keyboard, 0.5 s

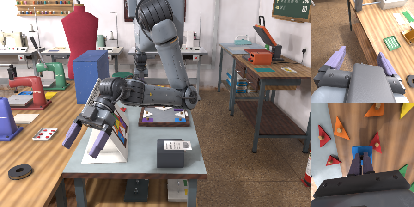R -102 575 1960, -2 99 16, 99 0 12, 11. L -213 393 714, -40 64 -65, -85 0 52, 94. Base. Camera 1489, 0 34 94, 100 0 0

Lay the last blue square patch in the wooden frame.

R> d27 s140 x11
